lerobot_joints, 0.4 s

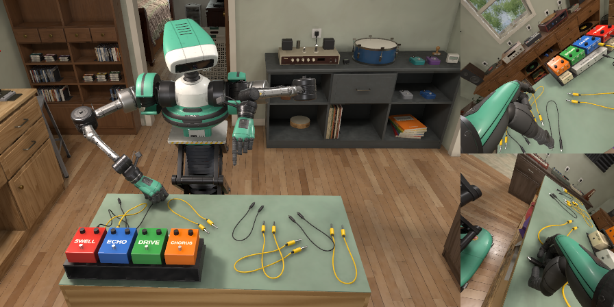R joints 79 60 -91 108 105 -50 -42, 420 -129 -2, -9 2 -100, 18 98 0, 10, tips 17 29 107, 18 65 107, 6 43 75, -10 40 66, -21 39 60. L joints 130 73 -103 123 81 -68 51, 480 217 264, 8 -10 -99, -99 8 -9, 72, tips 15 12 123, 15 -106 123, 6 -44 74, -10 -40 66, -21 -39 60. Torso joints 261. Base. Camera 1640 275 992, -85 -6 -53, -5 100 -3
{"right_j1.pos": 78.6, "right_j2.pos": 60.2, "right_j3.pos": -90.8, "right_j4.pos": 107.9, "right_j5.pos": 105.3, "right_j6.pos": -50.0, "right_j7.pos": -42.1, "right_grip.pos": 11, "right_thumb_x.pos": 17.4, "right_thumb_y.pos": 28.8, "right_thumb_z.pos": 106.5, "right_index_x.pos": 17.8, "right_index_y.pos": 65.1, "right_index_z.pos": 107.5, "right_middle_x.pos": 6.2, "right_middle_y.pos": 43.4, "right_middle_z.pos": 74.6, "right_ring_x.pos": -10.0, "right_ring_y.pos": 40.2, "right_ring_z.pos": 66.3, "right_little_x.pos": -20.9, "right_little_y.pos": 39.4, "right_little_z.pos": 59.8, "left_j1.pos": 129.7, "left_j2.pos": 72.9, "left_j3.pos": -102.9, "left_j4.pos": 123.4, "left_j5.pos": 81.0, "left_j6.pos": -68.4, "left_j7.pos": 50.6, "left_grip.pos": 75, "left_thumb_x.pos": 15.0, "left_thumb_y.pos": 12.2, "left_thumb_z.pos": 123.0, "left_index_x.pos": 15.1, "left_index_y.pos": -105.7, "left_index_z.pos": 123.4, "left_middle_x.pos": 6.4, "left_middle_y.pos": -43.5, "left_middle_z.pos": 74.2, "left_ring_x.pos": -9.7, "left_ring_y.pos": -40.2, "left_ring_z.pos": 65.9, "left_little_x.pos": -21.4, "left_little_y.pos": -38.9, "left_little_z.pos": 59.6, "t1.pos": 261.1, "forward.pos": 0.0, "left.pos": 0.0, "turn_left.pos": 0.0}

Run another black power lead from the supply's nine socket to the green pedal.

{"right_j1.pos": 78.3, "right_j2.pos": 60.0, "right_j3.pos": -91.1, "right_j4.pos": 107.7, "right_j5.pos": 104.5, "right_j6.pos": -49.6, "right_j7.pos": -42.1, "right_grip.pos": 6, "right_thumb_x.pos": 17.6, "right_thumb_y.pos": 32.9, "right_thumb_z.pos": 106.2, "right_index_x.pos": 17.9, "right_index_y.pos": 62.0, "right_index_z.pos": 107.3, "right_middle_x.pos": 6.3, "right_middle_y.pos": 44.1, "right_middle_z.pos": 74.3, "right_ring_x.pos": -10.0, "right_ring_y.pos": 40.2, "right_ring_z.pos": 65.6, "right_little_x.pos": -20.5, "right_little_y.pos": 39.4, "right_little_z.pos": 59.8, "left_j1.pos": 129.6, "left_j2.pos": 72.8, "left_j3.pos": -102.9, "left_j4.pos": 123.3, "left_j5.pos": 81.0, "left_j6.pos": -68.3, "left_j7.pos": 50.6, "left_grip.pos": 75, "left_thumb_x.pos": 15.4, "left_thumb_y.pos": 11.8, "left_thumb_z.pos": 122.8, "left_index_x.pos": 15.0, "left_index_y.pos": -105.2, "left_index_z.pos": 123.4, "left_middle_x.pos": 6.4, "left_middle_y.pos": -43.5, "left_middle_z.pos": 74.3, "left_ring_x.pos": -9.8, "left_ring_y.pos": -40.2, "left_ring_z.pos": 65.7, "left_little_x.pos": -21.0, "left_little_y.pos": -39.2, "left_little_z.pos": 59.7, "t1.pos": 261.2, "forward.pos": 0.0, "left.pos": 0.0, "turn_left.pos": 0.0}
